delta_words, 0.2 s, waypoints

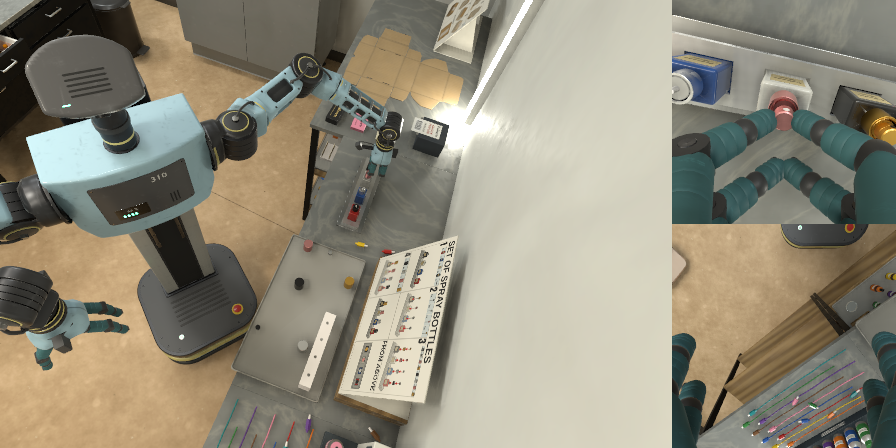R -369 799 190, 0 100 0, 85 0 52, 112, tips 19 -66 131, 19 66 131, -19 66 131, -19 -66 131. L 278 1094 861, 0 100 0, 12 0 99, 7, tips 18 12 130, 19 -12 130, -19 -5 128, -19 5 128. Base. Camera 1198, 11 86 50, 99 -13 0

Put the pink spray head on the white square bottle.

R right 0 L left 1 down 11 cw 1 close 7t500485493i500524487m500516491r500484491 B500500500
